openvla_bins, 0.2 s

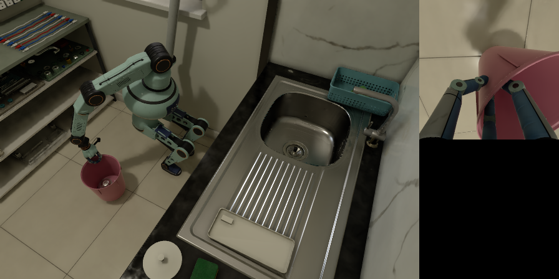R -732 136 1792, 13 61 78, 51 63 -58, 0, tips 0 -9 146, 5 3 145, -5 4 146. Base. Camera 1714, -1 -64 -77

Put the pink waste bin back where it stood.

128 127 126 117 134 126 45 128 128 128 128 128 128 128 128 128 128 128 128
